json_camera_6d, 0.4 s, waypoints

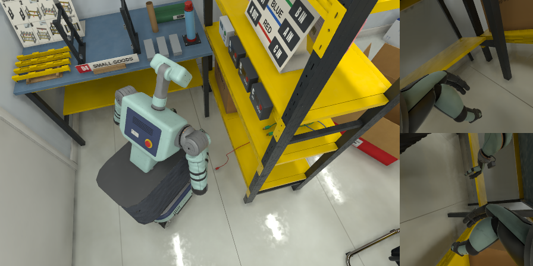R 41 22 1592, 44 22 87, -53 -72 45, 44, tips 13 11 104, 18 68 105, 4 68 105. L -190 -133 1783, 32 42 85, 10 88 -47, 44, tips 13 -11 105, 18 -67 105, 3 -68 105. Base. Camera 1829, -5 -50 -86
{"right": {"position": [0.041, 0.022, 1.592], "rotation": [-0.728, 0.656, 0.200, -0.527, -0.722, 0.448], "gripper": 0.044, "thumb": [0.013, 0.011, 0.104], "index": [0.018, 0.068, 0.105], "middle": [0.004, 0.068, 0.105]}, "left": {"position": [-0.190, -0.133, 1.783], "rotation": [0.943, -0.234, -0.238, 0.098, 0.876, -0.472], "gripper": 0.044, "thumb": [0.013, -0.011, 0.105], "index": [0.018, -0.067, 0.105], "middle": [0.003, -0.068, 0.105]}, "base": [0.000, 0.000, 0.000]}

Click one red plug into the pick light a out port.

{"right": {"position": [0.041, 0.022, 1.592], "rotation": [-0.728, 0.655, 0.201, -0.527, -0.722, 0.447], "gripper": 0.043, "thumb": [0.013, 0.011, 0.104], "index": [0.018, 0.068, 0.105], "middle": [0.004, 0.068, 0.105]}, "left": {"position": [-0.190, -0.133, 1.783], "rotation": [0.943, -0.233, -0.238, 0.098, 0.877, -0.471], "gripper": 0.044, "thumb": [0.013, -0.011, 0.105], "index": [0.018, -0.068, 0.105], "middle": [0.003, -0.067, 0.105]}, "base": [0.101, 0.004, -0.213]}
